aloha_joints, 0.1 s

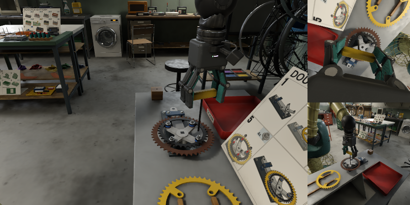R joints 160 -1 -46 110 18 -58 -104, 538 -575 1071, 0 0 -100, -77 64 0, 79. Torso joints 505. Base. Camera 75 -714 1312, 74 47 -48, 53 -85 0
[2.785, -0.012, -0.795, 1.913, 0.312, -1.004, -1.812, 0.70, 0.505, 0.000, 0.000, 0.000]

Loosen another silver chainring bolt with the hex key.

[2.695, -0.094, -0.880, 1.909, 0.460, -1.051, -1.481, 0.62, 0.505, 0.000, 0.000, 0.000]
